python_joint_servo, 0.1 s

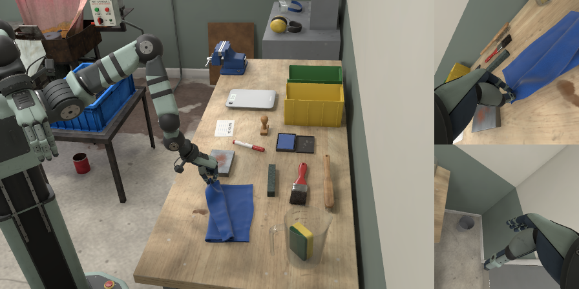R joints 158 -15 65 63 74 -42 -12, 454 91 493, 0 0 -100, 100 0 0, 81, tips 13 -10 103, 18 89 104, 3 90 105, -11 90 102. L joints 156 61 -28 118 33 34 4, 319 548 61, 0 0 -100, -42 -91 0, 0, tips 13 -35 104, 14 -48 105, 5 -38 52, -8 -36 47. Torso joints 836. Camera 1294 12 980, -71 42 -57, 55 83 -7
right.servo_j([2.758, -0.268, 1.138, 1.098, 1.295, -0.724, -0.218])
right.gripper.move(0.081)
right.move_thumb(0.013, -0.010, 0.103)
right.move_index(0.018, 0.089, 0.104)
right.move_middle(0.003, 0.090, 0.105)
right.move_ring(-0.011, 0.090, 0.102)
left.servo_j([2.716, 1.060, -0.483, 2.052, 0.584, 0.595, 0.077])
left.gripper.move(0.000)
left.move_thumb(0.013, -0.035, 0.104)
left.move_index(0.014, -0.048, 0.105)
left.move_middle(0.005, -0.038, 0.052)
left.move_ring(-0.008, -0.036, 0.047)
torso.move(0.836)

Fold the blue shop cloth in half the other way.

right.servo_j([2.758, -0.272, 1.137, 1.094, 1.294, -0.726, -0.219])
left.servo_j([2.724, 0.977, -0.631, 1.986, 0.314, 0.498, -0.111])
left.move_thumb(0.015, -0.054, 0.096)
left.move_index(0.017, -0.031, 0.097)
